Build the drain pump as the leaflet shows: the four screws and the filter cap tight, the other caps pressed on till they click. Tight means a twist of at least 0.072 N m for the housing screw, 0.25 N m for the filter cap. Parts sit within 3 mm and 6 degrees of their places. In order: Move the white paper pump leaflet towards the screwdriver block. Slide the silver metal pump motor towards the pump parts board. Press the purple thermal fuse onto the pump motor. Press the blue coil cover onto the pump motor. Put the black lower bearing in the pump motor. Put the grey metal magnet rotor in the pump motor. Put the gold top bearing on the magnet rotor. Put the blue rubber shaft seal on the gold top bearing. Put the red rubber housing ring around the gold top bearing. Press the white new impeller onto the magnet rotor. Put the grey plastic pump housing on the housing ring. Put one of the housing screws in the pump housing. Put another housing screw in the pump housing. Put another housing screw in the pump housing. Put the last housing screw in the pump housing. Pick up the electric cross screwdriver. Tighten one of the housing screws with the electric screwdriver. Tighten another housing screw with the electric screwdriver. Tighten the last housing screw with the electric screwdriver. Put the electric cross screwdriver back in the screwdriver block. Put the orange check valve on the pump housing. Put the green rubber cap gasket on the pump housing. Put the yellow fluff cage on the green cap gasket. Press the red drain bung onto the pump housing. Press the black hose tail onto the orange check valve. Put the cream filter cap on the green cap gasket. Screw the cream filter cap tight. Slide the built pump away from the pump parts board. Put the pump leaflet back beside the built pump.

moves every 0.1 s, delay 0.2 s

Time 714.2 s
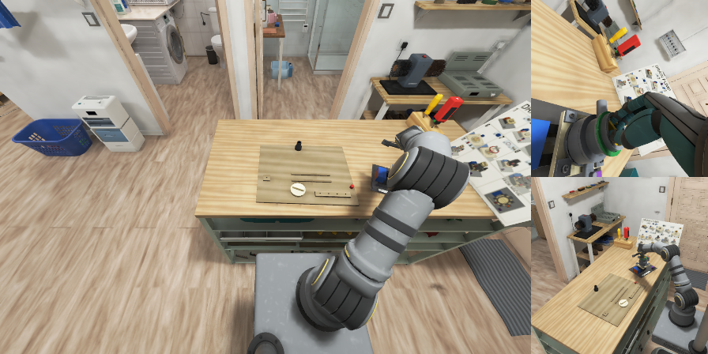C553 R640637367524597491585484550006t512532604i521549606m506550605e566565297 E500553

R499472500t501499500i499499499
R500468500
R500476500t500499500
R500487500
hold
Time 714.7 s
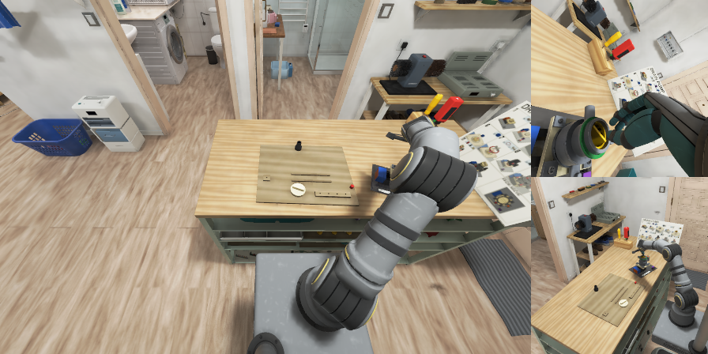C553 R640627367524597491585484550006t513530604i520549605m506549605e565563294 E500553

hold
hold
R489504499501502502500t500497500i500503500m499503500
R477509498502505503500t500492500i500508500m499508500
R461515495503508505500
R451519493504511507500m500505500
